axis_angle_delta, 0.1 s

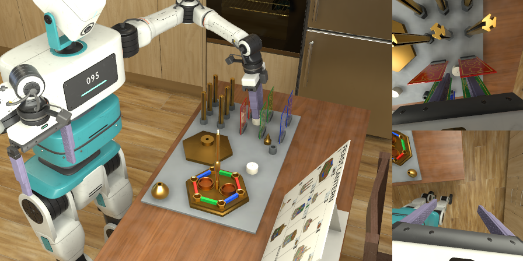R 274 -291 1167, 0 0 -100, 0 -100 0, 128. L 412 506 941, 16 4 -99, -23 97 0, 46. Base. Camera 1096 -835 1997, -46 65 -61, 82 57 -1

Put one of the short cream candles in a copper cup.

right position: 0.0 0.0 0.0
left position: -0.1 0.1 -0.3
base: 0.0 0.0 0.0
